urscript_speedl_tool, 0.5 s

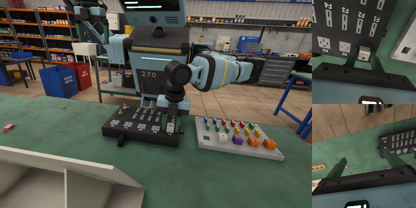R -272 36 673, 0 100 0, 99 0 -17, 110. L 72 311 435, 0 100 0, 99 0 -17, 38. Base. Camera 371, 2 44 90, 100 -6 0

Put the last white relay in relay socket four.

speedl(in_tool([0.000, 0.000, 0.000, 0.00, 0.00, 0.00]), a=5) # right
rq_move(0) # right
speedl(in_tool([0.000, 0.005, -0.039, 0.00, 0.00, 0.00]), a=5) # left
rq_move(167) # left
set_base([0.000, 0.000, 0.000])
